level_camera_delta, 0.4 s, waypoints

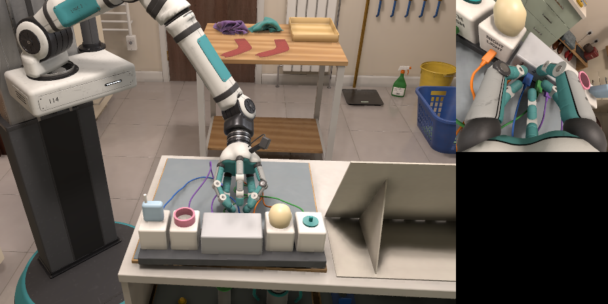R 23 626 781, -1 51 -86, -95 26 16, 37, tips 0 -26 147, 25 -8 147, 15 21 147, -16 22 146, -25 -9 146. Base. Camera 1560, 0 53 85, 100 0 0

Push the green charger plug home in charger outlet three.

R500473520502500501504t500499500i501500500m501502500r499500500l499501500 B500500500
